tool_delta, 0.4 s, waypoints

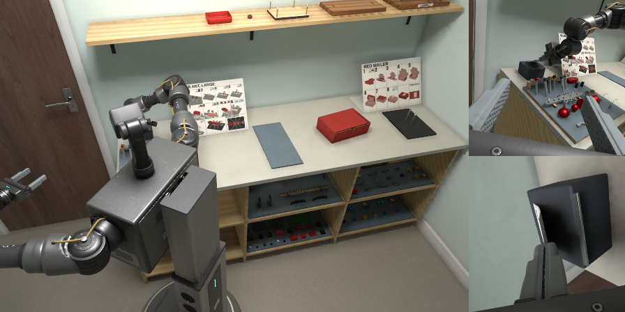R -523 1103 1518, -21 59 78, 15 81 -57, 0. L -790 948 961, 43 5 90, 90 -1 -43, 80. Base. Camera 2037, 0 66 75, 100 0 0

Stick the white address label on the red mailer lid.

R495440434501498499501 L500500500 B500500500
